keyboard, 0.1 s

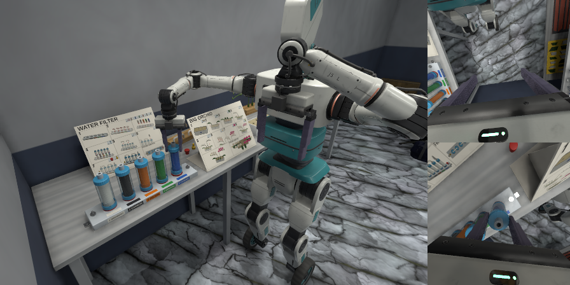R -206 541 938, 0 100 0, 100 0 -3, 56. L 187 330 575, 0 100 0, 66 0 -75, 128. Base. Camera 1516, -1 48 88, 100 2 0

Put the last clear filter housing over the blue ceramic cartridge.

R> z15
